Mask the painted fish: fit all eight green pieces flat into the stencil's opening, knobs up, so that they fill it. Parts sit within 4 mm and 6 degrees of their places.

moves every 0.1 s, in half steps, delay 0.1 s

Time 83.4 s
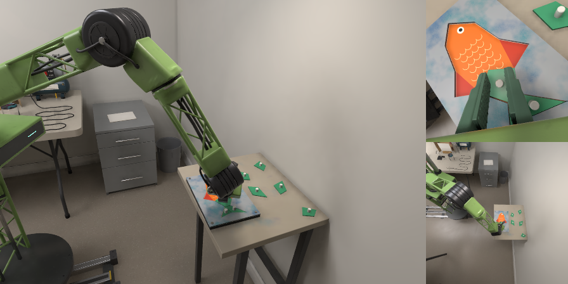C529 R521664449510578562599499485022e444525425

R533476556496510500500
R540486569497512501500
R542492575496514503500
R543498576496516503500
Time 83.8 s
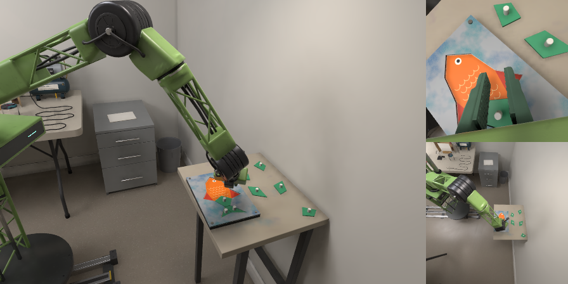C529 R529659463514580558597500477022e445522437

R545502576497516501500
R544504574497514501500
R538506568497514501500
R531506556497512501500
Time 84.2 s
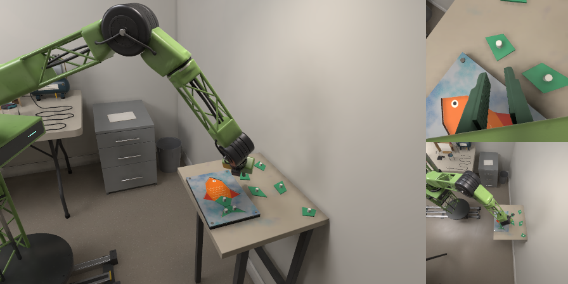C529 R538660479519582554594500466022e447524450

R522506539500508500500
R513502523500506500500
R507500508
hold
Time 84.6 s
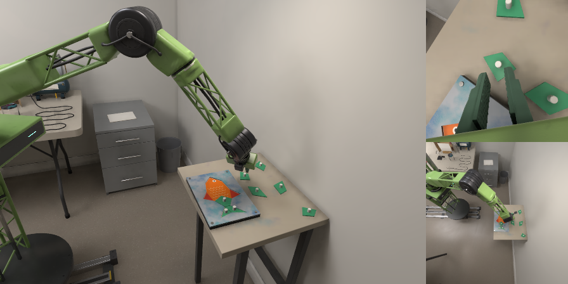C529 R542661485521582553593501462022e448526454

hold
R500500500
R502506505
R506522514
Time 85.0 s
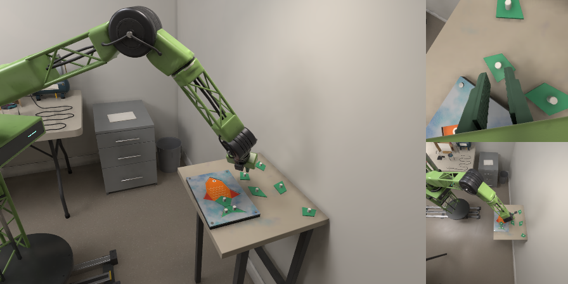C529 R542661485521582553592501462022e448526454

R509534521
R509542525
R508538523
R507530520
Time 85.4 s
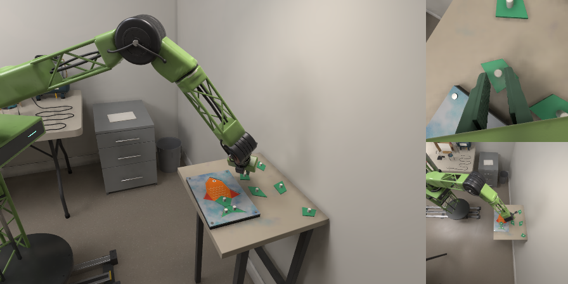C529 R544669490521582553593501462022e451533457

R506520514
R504512509
hold
R500502500
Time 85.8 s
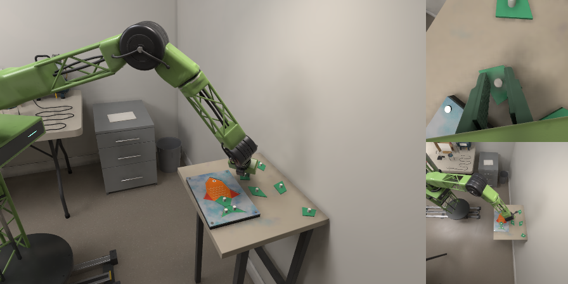C529 R545672492521582553593501462022e453536459

R500502500500500500478
hold
hold
hold
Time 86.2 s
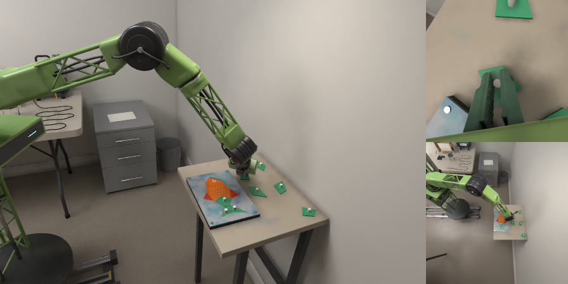C529 R545672492521582553593501462011e453536459

hold
hold
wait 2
R500488500501500498500
R500476500
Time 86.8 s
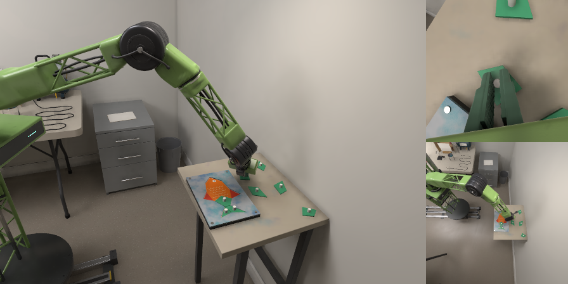C529 R545672492521582553593501462010e452535459

R497466496498504499500
R495464493497510501500
R491466486498518504500
R487470482497524505500
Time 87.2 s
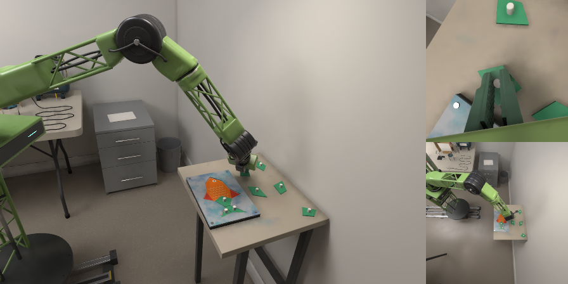C529 R544666491524582552591500459010e450530459

R484480475495530509500
R480488473494534511500
R481496472495536509500
R481500472494536508500
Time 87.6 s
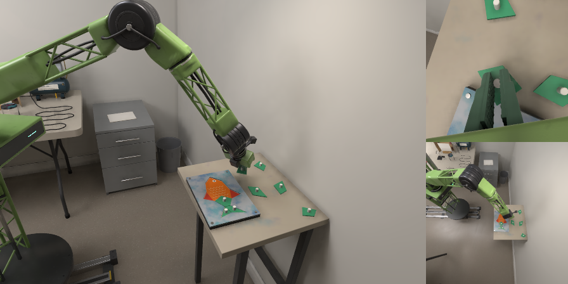C529 R540661485530585543578504438010e445519459

R479500471494536508500
R478500473494538506500
R479502471494538506500
R479500471497536505500
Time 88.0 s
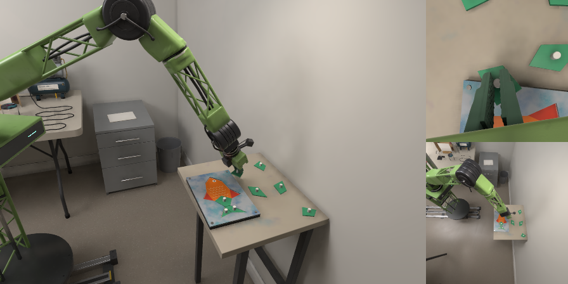C529 R536662479536588530558505418010e442514460

R478502470497536505500
R478502470495536504500
R479500471495536502500
R478500470496536500500
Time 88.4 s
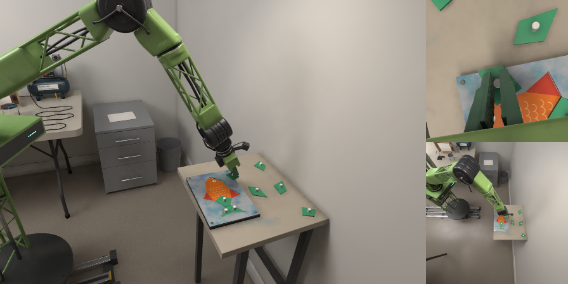C529 R532662473539590518534504406010e440510461

R475500471496536500500
R477502472496536500500
R475502471496534500500
R475502471496534498500
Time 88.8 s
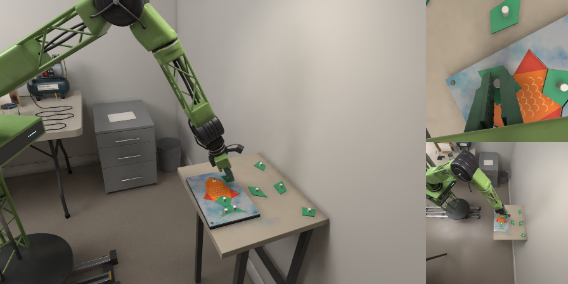C529 R527662467543590505508501400010e438506463

R475500471497536496500
R475500471497534496500
R473500470497534494500
R474500468497534494500
